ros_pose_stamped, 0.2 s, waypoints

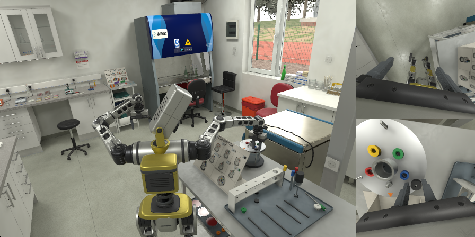R 387 -631 167, 0 0 -100, -66 -75 0, 32. L 407 165 373, 0 0 -100, 0 -100 0, 110. Base. Camera -976 -141 1004, 92 3 -39, 1 -100 -7
right_pose: {position: {x: 0.3874, y: -0.6306, z: 0.1667}, orientation: {x: 0.936, y: -0.351, z: -0.001, w: 0.001}}
right_gripper: {position: 0.0317}
left_pose: {position: {x: 0.4069, y: 0.1650, z: 0.3733}, orientation: {x: 1.000, y: 0.001, z: 0.000, w: 0.000}}
left_gripper: {position: 0.1100}
base: {forward: 0.0000, left: 0.0000, turn_left: 0.000}

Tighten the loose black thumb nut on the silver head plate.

right_pose: {position: {x: 0.3874, y: -0.6306, z: 0.1707}, orientation: {x: 0.993, y: -0.114, z: -0.001, w: 0.001}}
left_pose: {position: {x: 0.4068, y: 0.1650, z: 0.3733}, orientation: {x: 1.000, y: 0.001, z: 0.000, w: 0.000}}
